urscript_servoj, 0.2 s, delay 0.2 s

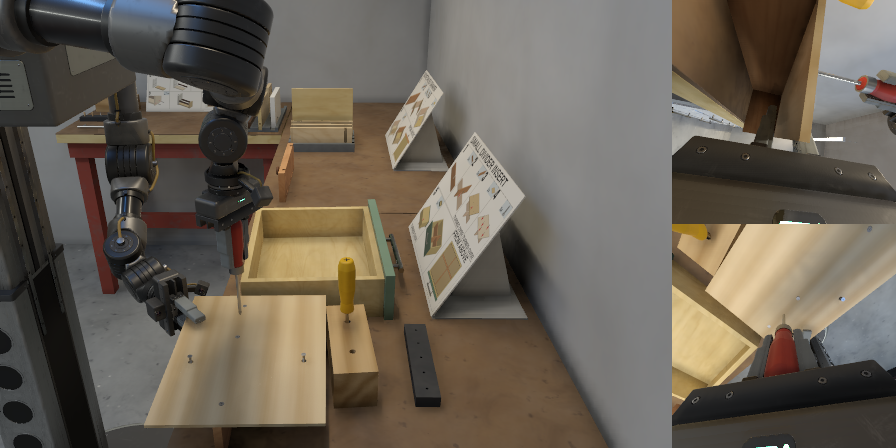R joints 87 23 -115 124 -69 -17 39, 378 -167 1022, 0 1 -100, -50 -87 -1, 27. L joints 0 -2 -79 62 35 23 -76, 304 -172 887, 68 -73 0, 0 0 100, 22. Torso joints 940. Base. Camera 560 -994 1469, -2 91 -42, 100 2 0
servoj([1.5151, 0.3980, -2.0107, 2.1669, -1.1995, -0.2967, 0.6724]) # right
rq_move(193) # right
servoj([-0.0049, -0.0281, -1.3841, 1.0799, 0.6128, 0.3938, -1.3183]) # left
rq_move(204) # left
set_torso([0.940])
set_base([0.000, 0.000, 0.0000])

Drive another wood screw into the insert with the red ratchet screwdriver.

servoj([1.5086, 0.4984, -2.0291, 2.1759, -1.1884, -0.3133, 0.5506]) # right
rq_move(255) # right
servoj([-0.0050, -0.0290, -1.3831, 1.0766, 0.6127, 0.3963, -1.3170]) # left
set_base([0.000, 0.000, 0.0001])
